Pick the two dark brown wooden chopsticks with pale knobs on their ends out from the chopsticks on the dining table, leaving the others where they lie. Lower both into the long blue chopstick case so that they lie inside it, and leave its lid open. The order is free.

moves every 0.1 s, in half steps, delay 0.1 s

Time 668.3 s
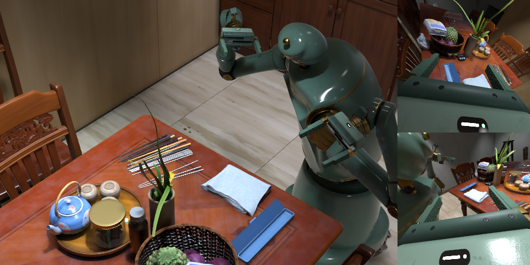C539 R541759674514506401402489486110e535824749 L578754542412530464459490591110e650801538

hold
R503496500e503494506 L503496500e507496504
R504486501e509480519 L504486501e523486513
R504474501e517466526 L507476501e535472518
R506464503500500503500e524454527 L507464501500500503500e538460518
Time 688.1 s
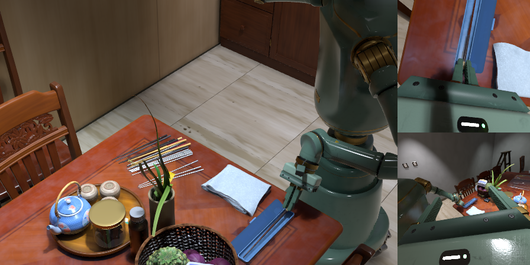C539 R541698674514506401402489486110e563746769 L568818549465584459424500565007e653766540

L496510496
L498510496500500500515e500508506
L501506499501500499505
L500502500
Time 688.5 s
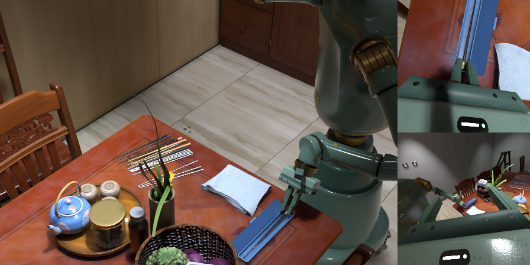C539 R541698674514506401402489486110e563747769 L568821549465584459424500565022e653767541

hold
hold
hold
hold
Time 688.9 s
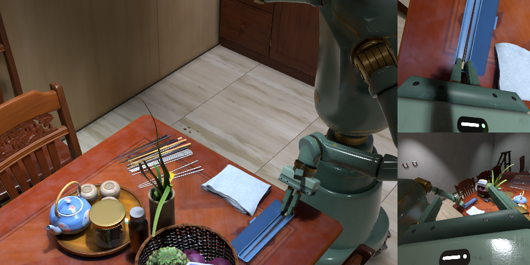C539 R541698674514506401402489486110e563747769 L568821549465585460424500565012e652767541

hold
L500482500
L499462501
L488442516499502501500
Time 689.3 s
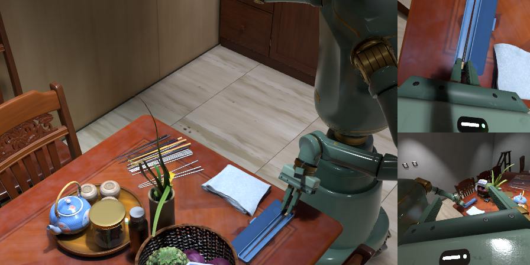C539 R541698674514506401402489486110e563747769 L568818549465584460424499565012e652767540

L473436535499504501500
L454458556499506499500
L438484574499506499500e417576546
L430496582499508501500e412584566
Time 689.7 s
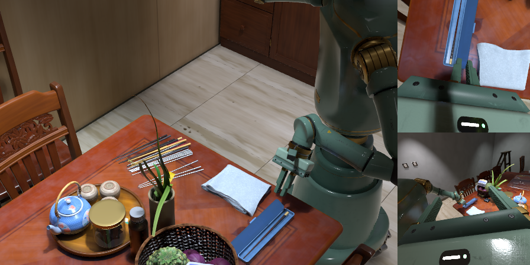C539 R541698674514506401402489486110e563747769 L561808558464584460426500567012e644770541

L433500585500508503500
L434500584499508501500
L433500585499510501500
L433500585500510503500
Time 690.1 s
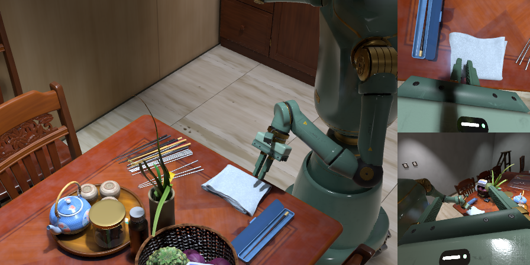C539 R541698674514506401402489486110e563747769 L546808575461583461430501571012e625787556

L434500586500508503500
L434502584500508503500
L436502582501508501504
L436502582500508500500
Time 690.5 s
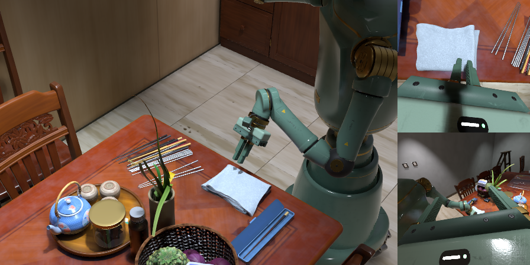C539 R541698674514506401402489486110e563746769 L531809594458583463434500575012e609792572

L436502585499508501497
L436502582500508503500
L437502581501508501500
L437506581501508501500
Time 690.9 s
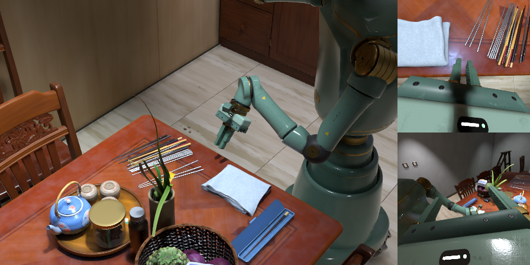C539 R541698674514506401402489486110e563747769 L517809612456582464438501579013e594790585

L436512582500508503500
L437522581500508503500
L440530578501508501500
L444540570501508501500
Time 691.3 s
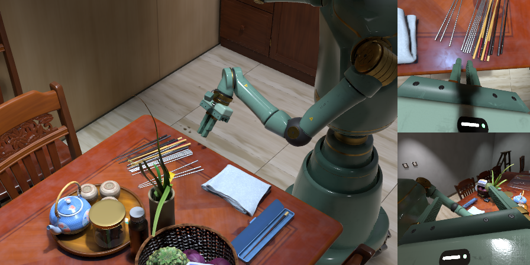C539 R541698674514506401402489486110e563747769 L502812629453582466443502582013e580782597

L449544562503506503500
L461538548503506503500
L476528532
L489516515
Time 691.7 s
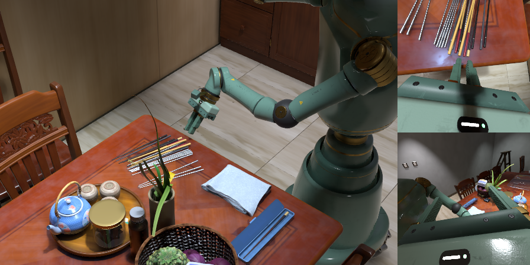C539 R541698674514506401402489486110e563747769 L492820642451581468446501584013e572774609

hold
hold
hold
hold
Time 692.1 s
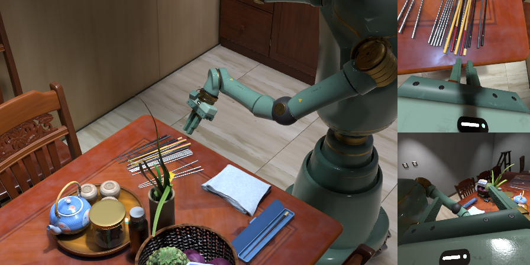C539 R541698674514506401402489486110e563747769 L491821643451581469446500584013e571772611

hold
L501502501
L501504501
hold
hold
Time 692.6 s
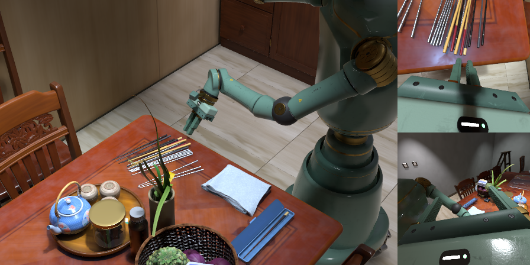C539 R541698674514506401402489486110e563747769 L491822643451581469446500584013e571772611

hold
L497502497
L494506495
L494508495500498500500
L494508495501498499500
